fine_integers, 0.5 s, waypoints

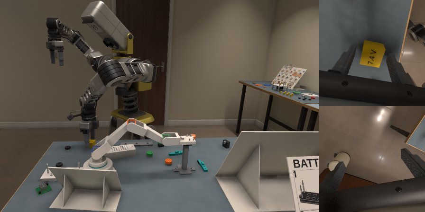R 292 -279 382, 0 0 -100, 0 100 0, 110. L 307 93 25, -1 0 -100, -77 -64 0, 62. Base. Camera 767 1010 513, -69 -67 -28, -70 71 4
29211,-27879,38193,28,31412,9,11000,30662,9316,2500,28437,-13309,-91,6176,0,0,0

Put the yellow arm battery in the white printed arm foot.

29217,-27876,38188,29,31410,5,11000,30643,9272,2290,28400,-13289,37,2176,-9,-3,2
